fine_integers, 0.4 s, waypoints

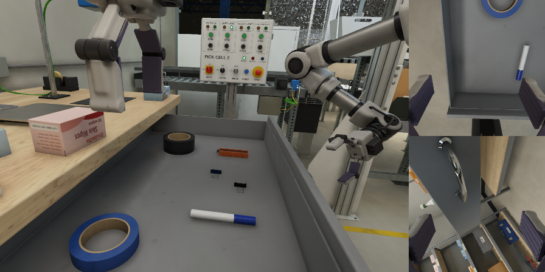R 250 -251 66, 73 56 -39, -47 0 -88, 96. L 638 98 278, 0 0 -100, 0 -100 0, 96. Camera 537 324 325, 11 -94 -33, -99 -13 4
25012,-25148,6579,-16420,11336,-4142,9600,63794,9834,27797,-31410,23,8,9600

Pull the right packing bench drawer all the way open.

done
